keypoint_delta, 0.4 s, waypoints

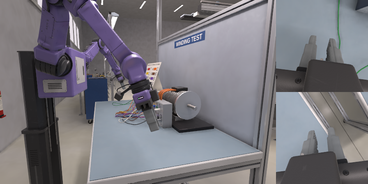R 53 183 492, 34 94 -6, -18 0 -98, 22. L -149 187 1612, 36 93 9, 27 -1 -96, 22. Base. Camera 351, 0 14 99, 100 1 0

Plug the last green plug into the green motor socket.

R501501500 L601499538498502502497501502 B500500500
